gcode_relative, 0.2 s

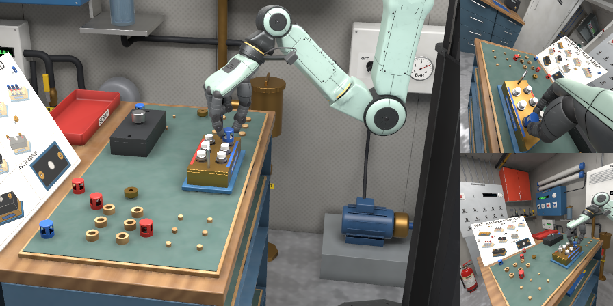R 479 19 105, 1 1 -100, 93 36 1, 9, tips 19 37 149, 21 77 150, 8 54 76, -13 51 68. Base. Camera 672 1443 720, -12 -90 -43, -99 13 1

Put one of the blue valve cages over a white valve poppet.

G91 G1 X0.0 Y-0.2 Z-3.5 A0.0 B0.0 C0.0 S0.0
